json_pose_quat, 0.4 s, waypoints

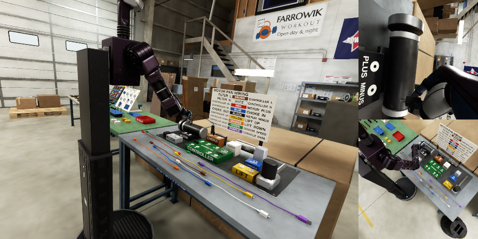R 566 -36 138, 39 -60 -70, 84 55 0, 2, tips 11 28 105, 16 47 106, 5 38 53, -8 36 47, -19 35 43. Base. Camera -332 -933 463, 64 73 -24, 77 -64 8
{"arm": {"position": [0.566, -0.036, 0.138], "rotation": [0.340, 0.438, 0.812, -0.184], "gripper": 0.002, "thumb": [0.011, 0.028, 0.105], "index": [0.016, 0.047, 0.106], "middle": [0.005, 0.038, 0.053], "ring": [-0.008, 0.036, 0.047], "little": [-0.019, 0.035, 0.043]}, "base": [0.000, 0.000, 0.000]}

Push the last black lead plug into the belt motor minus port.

{"arm": {"position": [0.567, -0.033, 0.084], "rotation": [0.375, 0.441, 0.788, -0.210], "gripper": 0.000, "thumb": [0.020, 0.044, 0.099], "index": [0.016, 0.030, 0.099], "middle": [0.005, 0.037, 0.053], "ring": [-0.008, 0.035, 0.047], "little": [-0.018, 0.034, 0.043]}}
